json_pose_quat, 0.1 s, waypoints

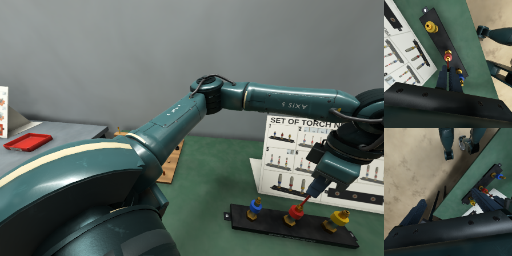R 300 -185 341, 0 0 -100, 0 100 0, 110. L 438 24 192, 1 1 -100, -100 1 -1, 7. Base. Head 50 32. Camera 87 68 488, 55 65 -53, 77 -64 0
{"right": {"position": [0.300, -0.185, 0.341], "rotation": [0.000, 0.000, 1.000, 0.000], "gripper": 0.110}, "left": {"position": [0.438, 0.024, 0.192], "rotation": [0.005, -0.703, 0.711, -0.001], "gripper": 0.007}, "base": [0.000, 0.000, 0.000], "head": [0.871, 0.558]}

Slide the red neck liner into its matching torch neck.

{"left": {"position": [0.438, 0.026, 0.182], "rotation": [0.002, -0.703, 0.711, 0.004], "gripper": 0.000}, "base": [0.001, 0.000, -0.001], "head": [0.855, 0.557]}
